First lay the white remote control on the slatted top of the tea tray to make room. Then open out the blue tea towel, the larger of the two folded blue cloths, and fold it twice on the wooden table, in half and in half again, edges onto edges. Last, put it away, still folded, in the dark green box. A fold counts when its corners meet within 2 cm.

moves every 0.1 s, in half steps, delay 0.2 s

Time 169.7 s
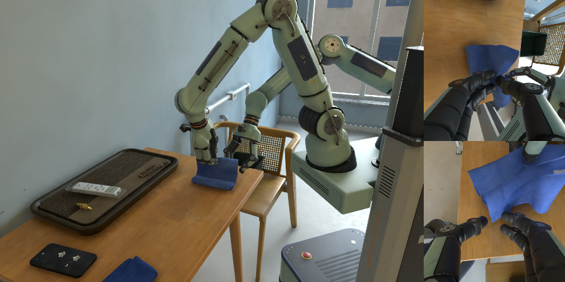C524 R519650522467582453418500558026t500475676i515524678m485524678e616548575 L494630506520591538536458583000t500513677i515492679m485493678e544505487

hold
hold
hold
hold
hold
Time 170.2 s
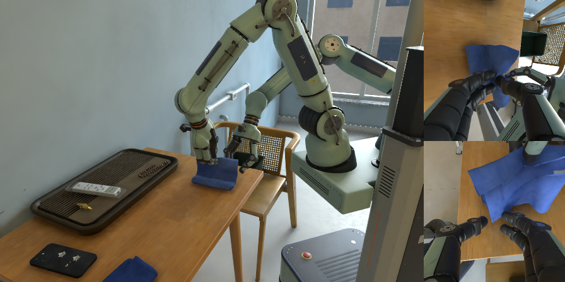C524 R519650522467582453418500558026t500475676i515524678m485524678e616548575 L494630506520591538536458583000t500513677i515492679m485493678e544505487

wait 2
R499484520t500498500i500502500m500502500
R493468539
R469464551496500503500
R442474544493500505500
R421484539491500505500
R415488530491500507500
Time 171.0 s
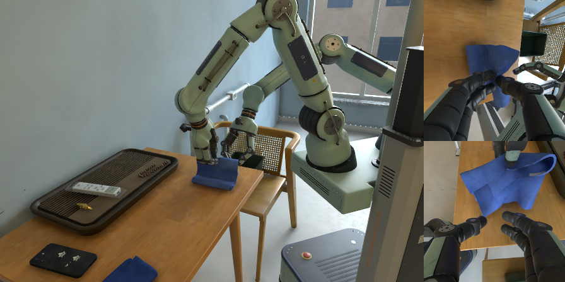C524 R515644530466581452418500558030t500473676i515525678m485525678e618548577 L495630506520591538536458583000t500513677i515492679m485493678e544505487

R422496521491500507500
R433506509493500507500
R451518493
R465526479498502502500
R474530473
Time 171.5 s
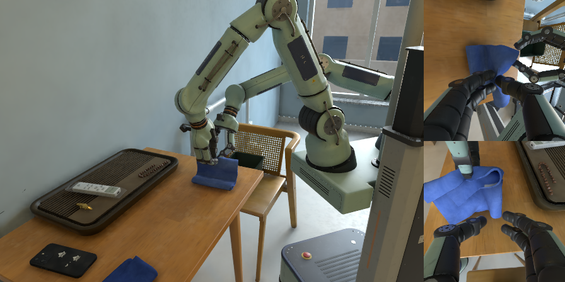C524 R495643536463575446418500557030t500473676i515525678m485526678e608566575 L494630506519591538536458583000t500513677i515492679m485493678e544505487

R478528475
R485520482
R495508491
hold
hold
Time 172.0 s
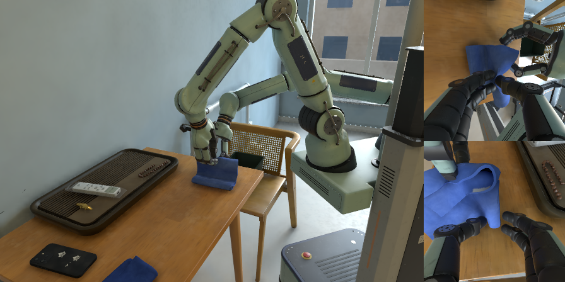C524 R490650530462575446418500558030t500473676i515525678m485526678e603576567 L494630506520591538536458583000t500513677i515492679m485493678e544505487

R500500500
hold
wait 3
R497498492
R496498486
R496498488
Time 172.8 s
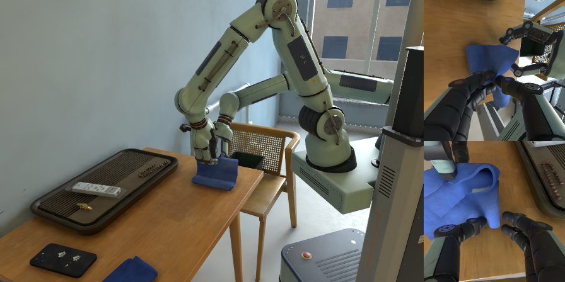C524 R490650530462575446418500558030t500473676i515525678m485526678e603576567 L494630506520591538536458583000t500513677i515492679m485493678e544505487

hold
hold
hold
Rt500503500i500496500m500496500
Rt500505500i500495500m500495500
Ri500495500m500495500
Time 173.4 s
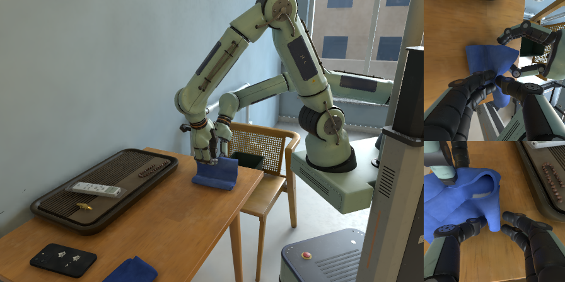C524 R489649528462575446418500558030t500473676i515525678m485526678e602576566 L494630506520591538536458583000t500513677i515492679m485493678e544505487

Rt500505500i500495500m500495500
Rt500505500i500495500m500495500
Rt500505500i500495500m500495500
Rt500505500i500495500m500494500
Rt500505500i500495500m500494500
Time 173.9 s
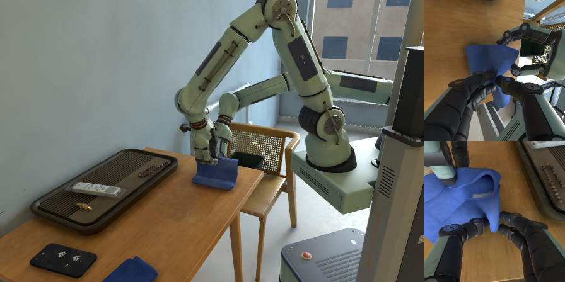C524 R489649528462575446418500558015t500481676i515518678m485518678e602576566 L494630506520591538536458583000t500513677i515492679m485493678e544505487

Rt500505500i500495500m500494500
Rt500505500i500495500m500494500
Rt500505500i500494500m500494500
Rt500505500i500494500m500494500
Rt500506499i500494499m500493499
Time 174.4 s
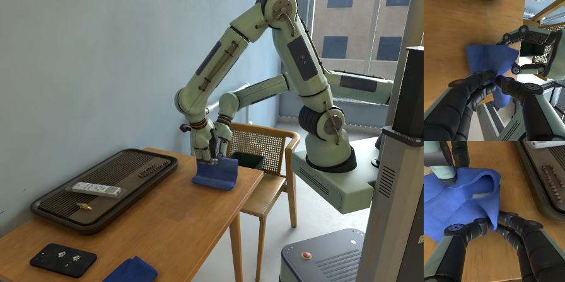C524 R489649528462575446418500558000t500488677i515510679m485510679e602576566 L494630506520591538536458583000t500513677i515492679m485493678e544505487

Rt500503499i500497499m500497499
Rt500510496i500491497m500491496
Rt500517492i500486494m500485493
Rt500522489i500482492m500481491
hold
Ri500483492m500483492
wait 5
L500500498
L497498494
L497496490
L499496490
